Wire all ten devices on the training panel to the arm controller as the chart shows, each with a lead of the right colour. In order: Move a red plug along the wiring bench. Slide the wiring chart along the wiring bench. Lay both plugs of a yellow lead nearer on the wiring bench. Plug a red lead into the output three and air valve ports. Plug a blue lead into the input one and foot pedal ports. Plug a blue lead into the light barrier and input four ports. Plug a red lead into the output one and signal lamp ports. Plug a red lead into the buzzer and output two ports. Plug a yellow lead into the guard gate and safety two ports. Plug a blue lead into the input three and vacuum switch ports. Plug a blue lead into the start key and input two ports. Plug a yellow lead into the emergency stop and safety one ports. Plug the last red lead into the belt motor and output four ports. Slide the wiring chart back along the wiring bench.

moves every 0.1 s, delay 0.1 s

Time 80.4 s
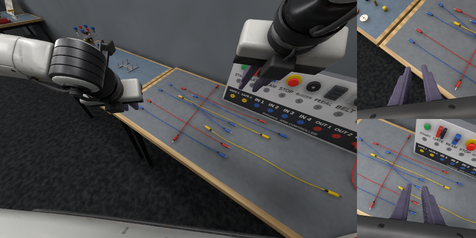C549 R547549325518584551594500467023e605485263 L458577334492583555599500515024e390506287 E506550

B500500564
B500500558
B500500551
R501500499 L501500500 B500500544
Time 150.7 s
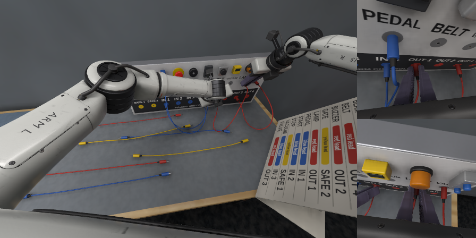C549 R579586384492584554599500515011e611522278 L548610379526573563589457513011e466536306 E506550

hold
hold
hold
L500501501
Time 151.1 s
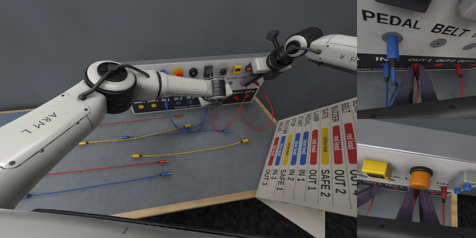C549 R579586384492584553599500515013e611522278 L548609380526573563589457513023e466536306 E506549

R500501500
R501500499 L500499498
R501495494 L497490488
R502489489 L493478477500500501500
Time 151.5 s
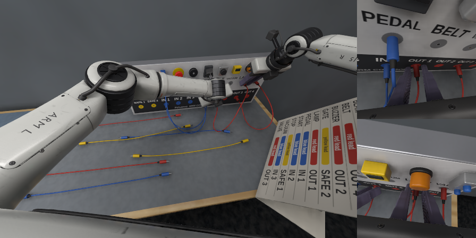C549 R579586384492584554599500515023e611522278 L548610379526573563589457513024e466536306 E506549

R502486481500502500500 L489468470500500503500
R501487476500503500500e513488484 L486463468499500505500
R501492472500505500500e514488481 L485460468498500506500
R501495471500507500500 L484459468498500506500e487461496
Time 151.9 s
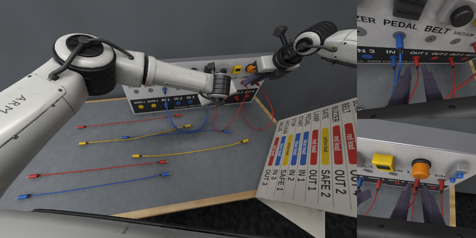C549 R580581376493584554599500512023e616519272 L543597368524574563591460513024e458524308 E506550

R500497470500507500500 L480462468498500506500
R498498470500507500500 L475466470497500507500
R496499470499507500500 L464478476497500507500
R494499471499508500500 L453491483498500507500
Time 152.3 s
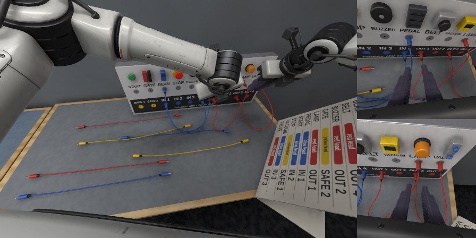C549 R580579363499583555600500502023e622516264 L535581354517577561594468513024e451508306 E506549

R491499472499508500500 L446499488498500507500
R489501472499507500500 L445501489498499507500
R486502474500507500500 L445502489498499507500
R485502475500507500500 L445502489498500507500
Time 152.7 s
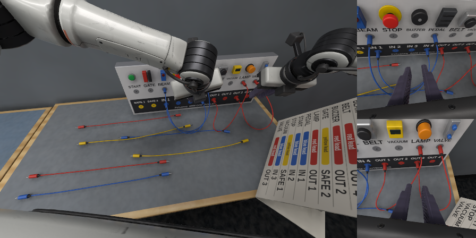C549 R576579349506583555599500489023e624515260 L510579347509580559597479514024e430502304 E506550

R484502475499507500500 L445502489497500507500
R484502475499508500500e494492506 L445503489497500507500e461493487
R483502475500508500500 L445503489498499507500
R484502475500507500500 L445502489498499506500
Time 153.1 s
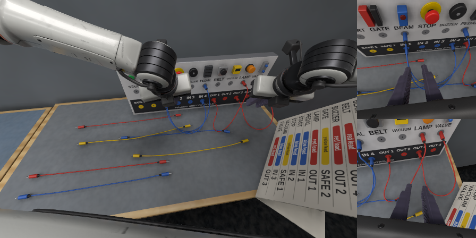C549 R569580340512583554598500479023e623513261 L490580343503582557598487514024e417500300 E506550

R485502476499506500500 L446502489498500506500
R486501479499506500500 L448502490498500507500
R489501484500505500500 L459501492499500506500
R493501488500503500500 L471501494499499504500e481501486
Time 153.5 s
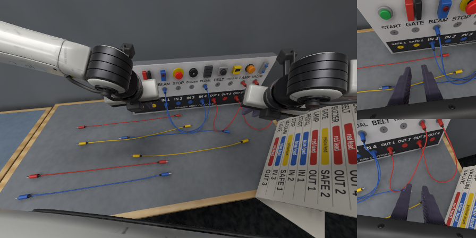C549 R563581329517583552595500469023e619511265 L467580338496583555599496514024e399501291 E506550

R496501493 L485501497e491499492
R499500498499501500500 L495500499e499499498
hold
R500501500500500500500
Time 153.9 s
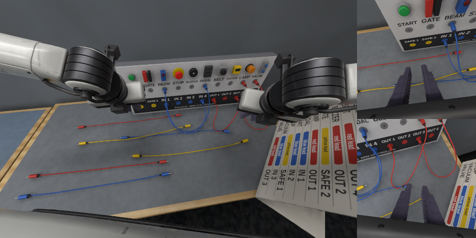C549 R561581326519583552594500466023e618510267 L459580337493583555599499515024e393501287 E506549

R500501500
hold
B500500501
B500500508
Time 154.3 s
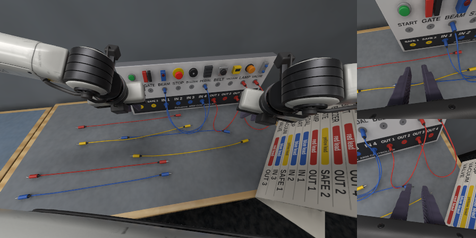C549 R561581326519583552594500466023e618510267 L459581337492583555599500515024e393501287 E506549

B500500521
R499500500 L499500500 B500500537
R498500500 B500500552
B500500562
